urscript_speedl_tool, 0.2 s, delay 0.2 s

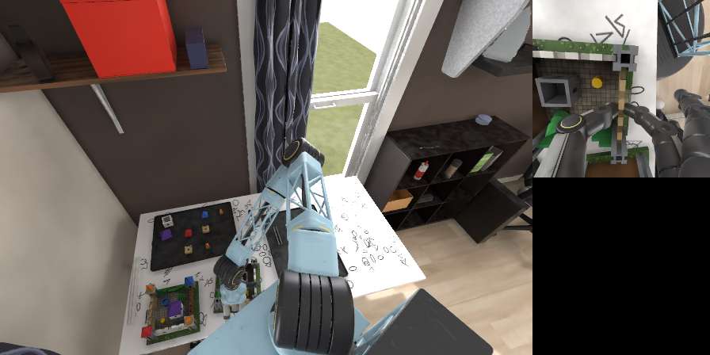R -126 1101 335, 1 100 -6, 7 -6 -100, 2, tips 0 -15 174, 30 95 176, 0 11 176, -30 96 176. Base. Camera 1166, 0 72 69, 100 0 0

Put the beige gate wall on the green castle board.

speedl(in_tool([0.000, -0.001, 0.006, 0.00, 0.00, 0.00]), a=5)
rq_move(255)
set_thumb([0.000, 0.000, 0.000])
set_index([0.000, 0.000, 0.000])
set_middle([0.000, 0.000, 0.000])
set_ring([0.000, 0.000, 0.000])
set_base([0.000, 0.000, 0.00])
